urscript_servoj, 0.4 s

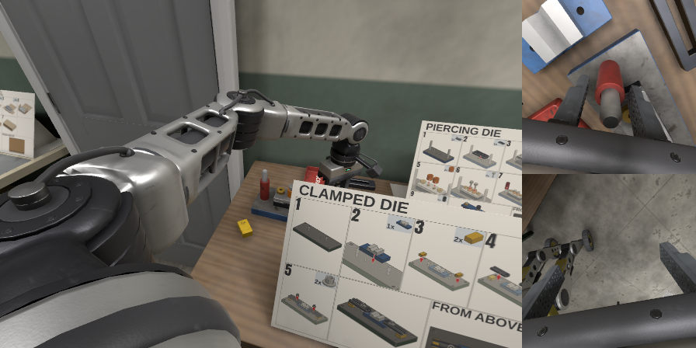R joints 101 -7 62 102 72 115 78, 305 -461 369, 0 0 -100, 0 -100 0, 110. L joints 87 39 -103 57 97 -76 -85, 566 328 88, 0 0 -100, -98 21 0, 44. Torso joints 481. Base. Head 52 36. Camera 94 69 521, 50 64 -58, 79 -62 0
servoj([1.7618, -0.1184, 1.0903, 1.7830, 1.2519, 2.0080, 1.3591]) # right
rq_move(0) # right
servoj([1.5130, 0.6753, -1.8042, 0.9873, 1.6880, -1.3233, -1.4761]) # left
rq_move(152) # left
set_torso([0.481])
set_base([0.000, 0.000, 0.0000])
set_head([0.9040, 0.6209])

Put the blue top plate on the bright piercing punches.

servoj([1.5501, 0.6945, -1.7923, 1.0211, 1.6857, -1.3644, -1.4535]) # left
set_base([0.000, 0.000, -0.0004])
set_head([0.9027, 0.6207])
